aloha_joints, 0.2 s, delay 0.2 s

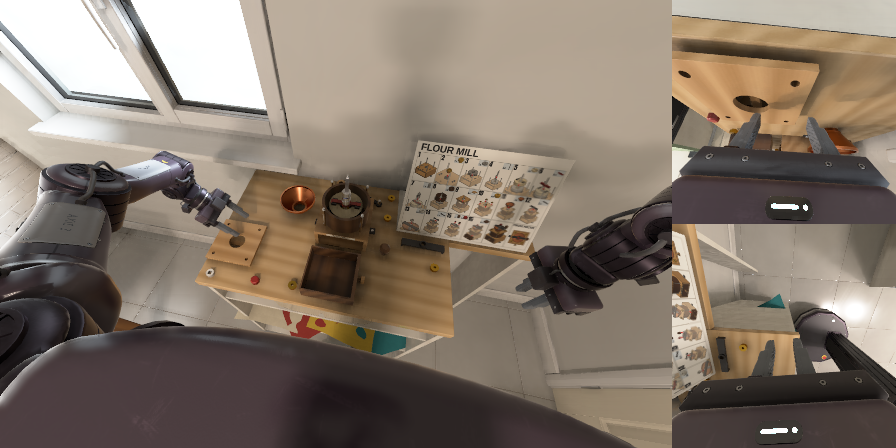R joints 125 78 -134 124 -78 1 34, 365 -339 213, 0 0 -100, -99 -17 0, 26. L joints 69 48 -118 35 -49 65 1, 494 424 50, 1 -66 -75, 100 1 0, 66. Torso joints 870. Base. Head 12 56. Camera 125 16 719, 54 12 -83, 22 -98 0
[1.204, 0.830, -2.057, 0.605, -0.860, 1.142, 0.018, 0.60, 2.184, 1.354, -2.335, 2.156, -1.367, 0.015, 0.588, 0.23, 0.870, 0.000, 0.000, 0.000, 0.218, 0.977]

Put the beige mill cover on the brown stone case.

[1.137, 0.772, -2.062, 0.506, -0.789, 1.188, 0.055, 0.60, 2.185, 1.355, -2.335, 2.157, -1.368, 0.014, 0.588, 0.23, 0.870, 0.000, 0.000, 0.000, 0.218, 0.977]
